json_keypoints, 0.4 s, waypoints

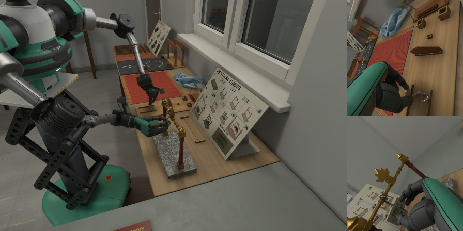R 504 24 153, 87 48 -5, 48 -88 0, 23, tips 15 28 124, 24 65 126, 7 65 125, -10 42 63, -22 40 57. L 365 335 52, -22 7 -97, -31 -95 0, 4, tips 15 -33 125, 16 -61 125, 6 -43 74, -10 -40 66, -21 -39 59. Base. Camera 643 -688 697, -12 81 -58, 99 15 1
{"right": {"points": [399.2, -34.3, 159.1, 493.8, 42.2, 152.9, 514.3, 5.0, 152.9], "thumb": [14.7, 27.6, 123.9], "index": [24.2, 65.0, 125.7], "middle": [6.5, 65.1, 125.4], "ring": [-10.2, 41.7, 63.0], "little": [-22.0, 40.5, 57.1]}, "left": {"points": [391.1, 326.6, 169.1, 360.9, 323.9, 52.4, 368.5, 346.8, 52.4], "thumb": [15.1, -33.0, 124.7], "index": [15.6, -60.9, 125.3], "middle": [6.5, -43.5, 74.2], "ring": [-9.6, -39.8, 66.1], "little": [-21.1, -39.4, 59.3]}, "base": [0.0, 0.0, 0.000]}

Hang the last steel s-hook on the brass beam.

{"right": {"points": [356.7, -57.1, 161.7, 451.2, 19.7, 155.4, 472.0, -18.0, 155.4], "thumb": [14.7, 27.7, 123.9], "index": [24.2, 65.1, 125.7], "middle": [6.4, 64.9, 125.4], "ring": [-10.2, 40.7, 65.0], "little": [-21.2, 39.4, 58.9]}, "left": {"points": [391.0, 326.5, 169.2, 360.9, 323.7, 52.4, 368.5, 346.7, 52.4], "thumb": [14.9, -32.3, 123.9], "index": [15.5, -60.8, 125.3], "middle": [6.4, -43.5, 73.8], "ring": [-9.6, -39.9, 65.5], "little": [-21.3, -39.9, 58.9]}, "base": [0.1, -0.1, 0.000]}
